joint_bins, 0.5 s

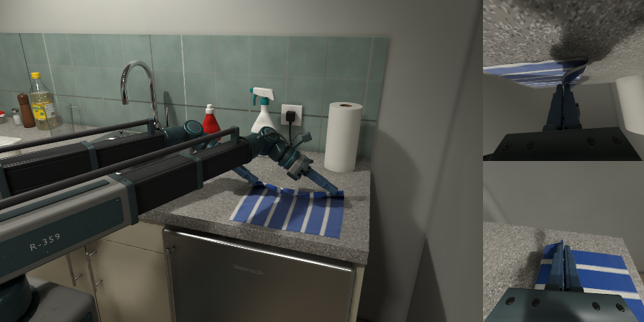R joints 22 156 156 -55 -69 -104, 718 -643 964, 4 -84 -53, -100 -4 0, 2. L joints -30 173 177 53 -63 -72, 708 -407 963, 3 -84 -54, 100 3 0, 2. Torso joints 603. Camera -204 -693 1415, 87 31 -38, 33 -94 0

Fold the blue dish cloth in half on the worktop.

142 96 96 135 137 119 0 113 97 97 119 138 140 11 128
